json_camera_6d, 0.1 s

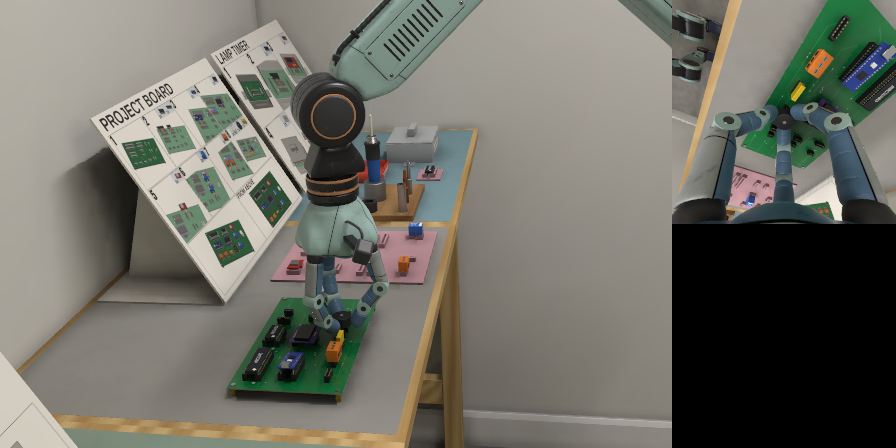R 7 110 1019, 7 94 35, -98 0 20, 18, tips 0 -17 146, 15 8 147, -15 8 146. Camera 1354, -8 -93 -36
{"arm": {"position": [0.007, 0.110, 1.019], "rotation": [-0.185, 0.353, -0.917, -0.980, -0.001, 0.197], "gripper": 0.018, "thumb": [0.000, -0.017, 0.146], "index": [0.015, 0.008, 0.147], "middle": [-0.015, 0.008, 0.146]}}

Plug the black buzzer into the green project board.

{"arm": {"position": [0.008, 0.111, 1.019], "rotation": [-0.185, 0.353, -0.917, -0.980, -0.001, 0.197], "gripper": 0.003, "thumb": [0.000, -0.008, 0.142], "index": [0.002, 0.001, 0.140], "middle": [-0.003, 0.003, 0.140]}}
